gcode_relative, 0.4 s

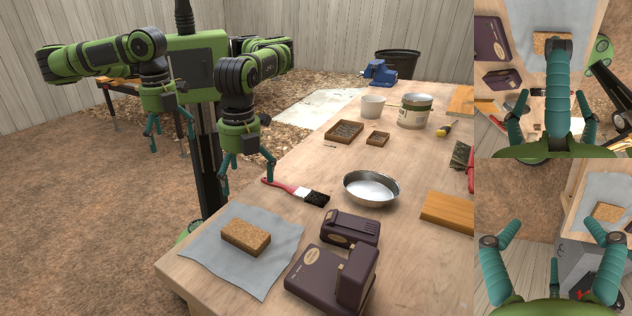R 475 -59 226, 0 0 -100, 0 100 0, 102. L 615 109 175, 0 0 -100, -26 -96 0, 102. Camera 1127 65 529, -87 6 -50, 11 99 -8

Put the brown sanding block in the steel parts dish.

T1 G91 G1 X0.0 Y0.0 Z0.0 A0.0 B0.0 C0.0 S102.0
T2 G91 G1 X0.2 Y0.1 Z-72.1
